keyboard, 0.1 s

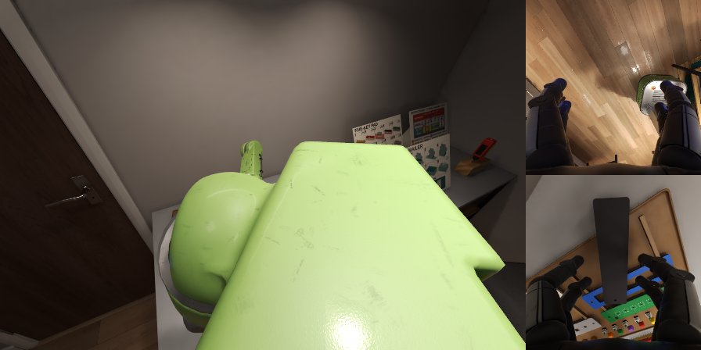R -44 713 701, 1 100 -4, 97 -2 -26, 76, tips 18 -49 147, 18 43 147, -18 42 147, -18 -43 147. L -469 619 -593, 0 100 0, 9 0 100, 126, tips 18 74 147, 18 -74 147, -18 -74 147, -18 74 147. Base. Head -85 40. Camera 780, 0 64 77, 100 0 0

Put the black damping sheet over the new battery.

R> x10 thumb 0 2 0 index 0 -1 0
